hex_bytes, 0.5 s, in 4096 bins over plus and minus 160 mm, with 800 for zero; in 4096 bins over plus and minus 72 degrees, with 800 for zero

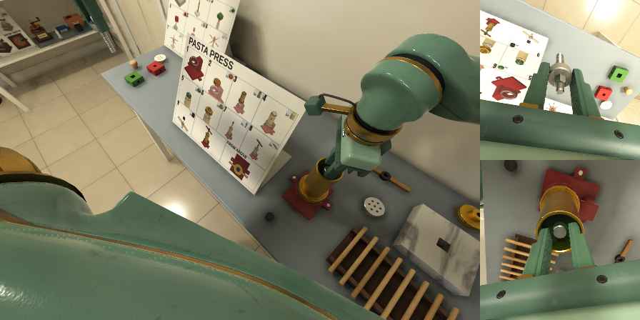R 193 349 189, 0 100 0, 29 0 96, 23. L -312 200 466, 0 100 0, -82 0 57, 27. Base. Camera 548, 0 86 51, 100 0 0

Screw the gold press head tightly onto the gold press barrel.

7028C364680A7FE7DD87C800800800800800800FFF800800800
